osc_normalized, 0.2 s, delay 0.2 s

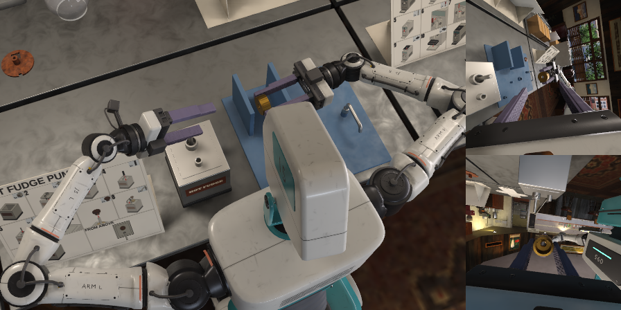R 399 -115 328, -1 100 -1, -100 -1 1, 49. L 387 55 394, 8 -92 -37, -6 -38 92, 85. Base. Camera -189 240 1460, 39 -18 -90, -42 -91 -1

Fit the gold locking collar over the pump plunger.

[-0.038, 0.086, 0.064, 0.162, -0.017, 0.013, 0.39, 0.003, -0.135, -0.036, -0.074, 0.044, -0.027, -0.32, 0.000, 0.000, 0.000]
